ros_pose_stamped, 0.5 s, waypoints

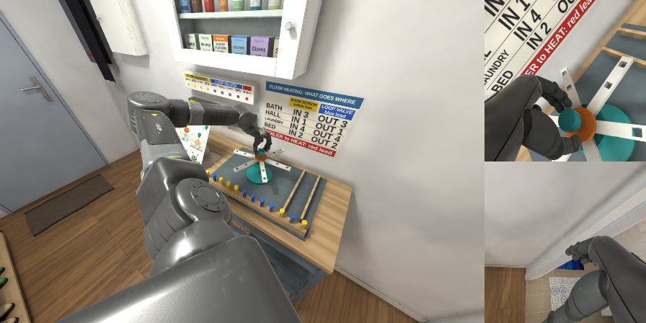R 540 -175 609, -1 0 -100, 100 0 -1, 96, tips 15 -12 123, 21 106 124, 4 106 125, -13 107 122, -28 104 102. L 372 599 176, -1 0 -100, -98 -19 1, 42, tips 15 -18 125, 23 -75 126, 6 -75 126, -10 -40 66, -22 -40 58. Base. Head 65 40. Camera 27 79 637, 32 69 -65, 90 -43 0
right_pose: {position: {x: 0.5402, y: -0.1753, z: 0.6093}, orientation: {x: -0.706, y: -0.708, z: 0.002, w: 0.002}}
right_gripper: {position: 0.0960}
right_thumb: {thumb_x: 0.0150, thumb_y: -0.0119, thumb_z: 0.1231}
right_index: {index_x: 0.0211, index_y: 0.1056, index_z: 0.1242}
right_middle: {middle_x: 0.0040, middle_y: 0.1062, middle_z: 0.1253}
right_ring: {ring_x: -0.0125, ring_y: 0.1067, ring_z: 0.1216}
right_little: {little_x: -0.0282, little_y: 0.1043, little_z: 0.1022}
left_pose: {position: {x: 0.3718, y: 0.5993, z: 0.1760}, orientation: {x: 0.772, y: -0.636, z: -0.003, w: 0.003}}
left_gripper: {position: 0.0423}
left_thumb: {thumb_x: 0.0149, thumb_y: -0.0179, thumb_z: 0.1247}
left_index: {index_x: 0.0235, index_y: -0.0754, index_z: 0.1258}
left_middle: {middle_x: 0.0063, middle_y: -0.0750, middle_z: 0.1257}
left_ring: {ring_x: -0.0099, ring_y: -0.0405, ring_z: 0.0656}
left_little: {little_x: -0.0219, little_y: -0.0397, little_z: 0.0585}
base: {forward: 0.0000, left: 0.0000, turn_left: 0.000}
head: {pan: 1.131, tilt: 0.706}

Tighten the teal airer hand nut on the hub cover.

right_pose: {position: {x: 0.5399, y: -0.1758, z: 0.6094}, orientation: {x: -0.707, y: -0.707, z: 0.000, w: 0.000}}
left_pose: {position: {x: 0.3718, y: 0.5994, z: 0.1771}, orientation: {x: 0.961, y: -0.275, z: -0.001, w: 0.002}}
left_thumb: {thumb_x: 0.0150, thumb_y: -0.0179, thumb_z: 0.1247}
left_index: {index_x: 0.0234, index_y: -0.0754, index_z: 0.1258}
left_ring: {ring_x: -0.0099, ring_y: -0.0405, ring_z: 0.0659}
left_little: {little_x: -0.0208, little_y: -0.0387, little_z: 0.0599}
base: {forward: 0.0000, left: 0.0001, turn_left: 0.000}
